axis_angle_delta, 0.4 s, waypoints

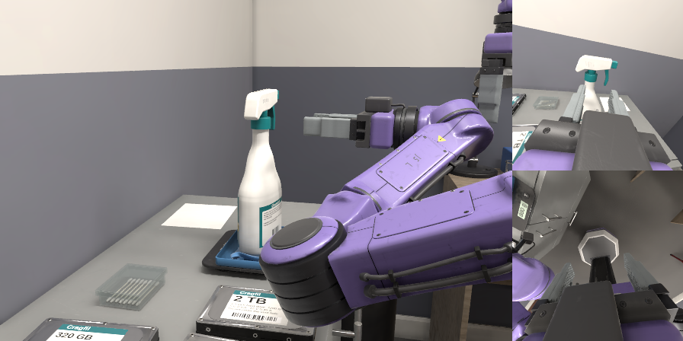R 357 -40 257, 0 0 -100, 0 -100 0, 94. L 512 226 240, 82 57 0, 57 -82 0, 44. Camera -69 699 337, 83 -51 -23, -53 -85 0

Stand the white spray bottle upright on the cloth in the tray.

right position: 0.0 0.0 0.0
left position: -0.3 -1.1 0.8; rotation: 0.47 -0.59 0.66 0.2
